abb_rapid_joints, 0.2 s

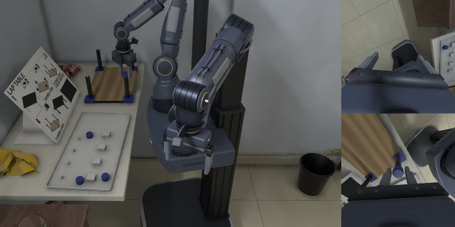R joints 15 -14 -2 135 -24 55 127, 239 -311 150, 0 0 -100, -76 65 0, 37. L joints 34 -29 -17 113 -21 80 2, 123 448 268, 0 0 -100, 78 -62 0, 110. Torso joints 504. Base. Camera 303 1082 918, -16 -79 -59, -98 20 0
T_ROB_R: MoveAbsJ [14.6,-13.6,-2.2,134.8,-24.3,55.3,127.4], vmax, fine, tool0;
T_ROB_R: g_MoveTo 37.3;
T_ROB_L: MoveAbsJ [34.5,-29.4,-16.9,112.7,-20.9,80.1,1.8], vmax, fine, tool0;
T_ROB_L: g_MoveTo 110.0;
Set_torso [504.4];
Set_base [0.0,0.0,0.0];

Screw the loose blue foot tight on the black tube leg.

T_ROB_R: MoveAbsJ [10.0,-14.0,-6.1,134.8,-25.4,56.0,98.8], vmax, fine, tool0;
Set_base [0.2,0.1,0.0];
